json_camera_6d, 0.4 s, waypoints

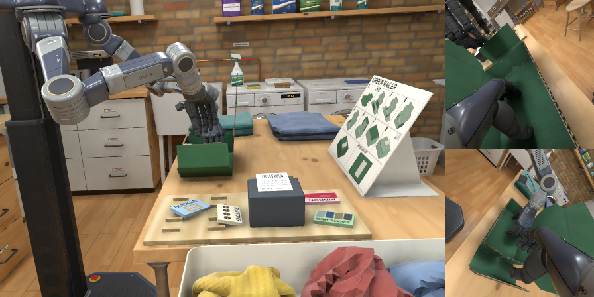R -69 -54 1171, 17 97 17, 17 -20 96, 46, tips 15 16 124, 21 77 125, 4 77 125, -13 78 122, -27 80 109. L -48 29 1365, 6 96 27, -11 -27 96, 74, tips 16 -1 124, 21 -90 125, 4 -92 125, -12 -92 121, -28 -94 108. Base. Camera 1283, -5 -96 -28
{"right": {"position": [-0.069, -0.054, 1.171], "rotation": [-0.970, 0.136, 0.202, 0.172, -0.204, 0.964], "gripper": 0.046, "thumb": [0.015, 0.016, 0.124], "index": [0.021, 0.077, 0.125], "middle": [0.004, 0.077, 0.125], "ring": [-0.013, 0.078, 0.122], "little": [-0.027, 0.080, 0.109]}, "left": {"position": [-0.048, 0.029, 1.365], "rotation": [-0.992, 0.087, -0.088, -0.109, -0.266, 0.958], "gripper": 0.074, "thumb": [0.016, -0.001, 0.124], "index": [0.021, -0.090, 0.125], "middle": [0.004, -0.092, 0.125], "ring": [-0.012, -0.092, 0.121], "little": [-0.028, -0.094, 0.108]}, "base": [0.000, 0.000, 0.000]}

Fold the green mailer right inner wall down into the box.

{"right": {"position": [-0.075, -0.023, 1.101], "rotation": [-0.972, 0.132, 0.197, 0.112, -0.476, 0.872], "gripper": 0.045, "thumb": [0.016, 0.016, 0.124], "index": [0.021, 0.076, 0.125], "middle": [0.005, 0.077, 0.125], "ring": [-0.013, 0.078, 0.121], "little": [-0.028, 0.080, 0.110]}, "left": {"position": [-0.049, 0.042, 1.372], "rotation": [-0.993, 0.082, -0.087, -0.107, -0.282, 0.953], "gripper": 0.073, "thumb": [0.015, -0.004, 0.125], "index": [0.021, -0.091, 0.125], "middle": [0.004, -0.091, 0.126], "ring": [-0.012, -0.092, 0.122], "little": [-0.027, -0.093, 0.108]}, "base": [0.000, 0.000, 0.000]}
